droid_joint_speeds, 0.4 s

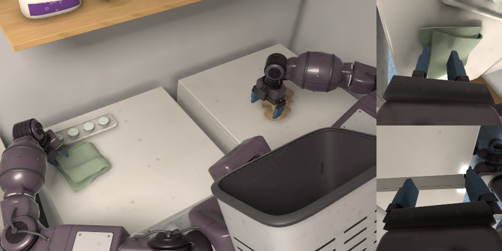R joints 93 108 -59 123 104 -84 -56, 568 -388 150, 0 0 -100, -99 -12 0, 94. L joints 82 65 -40 76 96 -85 -150, 800 305 51, 4 -40 -91, 7 -91 41, 36. Torso joints 115. Camera -180 498 1123, 58 -42 -70, -55 -83 5

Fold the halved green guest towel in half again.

[0.00, 0.00, 0.00, 0.00, 0.00, 0.00, 0.00, 0.00, 0.16, 0.09, -0.10, 0.04, -0.16, -0.22, 0.13, 0.62, 0.000]
